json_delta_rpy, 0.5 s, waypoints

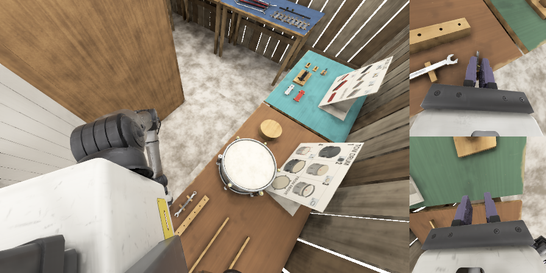R -151 -109 133, -28 -24 -93, -45 89 -9, 27. L -26 85 27, -9 -88 -47, -99 11 0, 10. Base. Head 70 64. Camera 182 58 867, 15 41 -90, 94 -35 0

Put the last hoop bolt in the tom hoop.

{"right": {"position": {"x": -0.2, "y": 0.4, "z": 0.1}}, "left": {"position": {"x": 32.9, "y": -1.2, "z": 53.0}, "rotation": {"roll": 4.5, "pitch": 0.7, "yaw": -1.0}, "grip": 0.00}}
